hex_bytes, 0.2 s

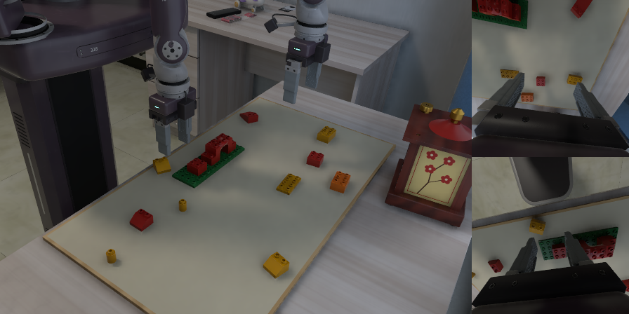R -108 510 786, 0 100 0, 59 0 81, 53. L 170 414 885, 0 100 0, 58 0 81, 94. Base. Camera 583, 3 57 82, 100 -5 0

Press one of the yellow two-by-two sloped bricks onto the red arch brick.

83179F8078137F19B76F7800800800800800800000800800800
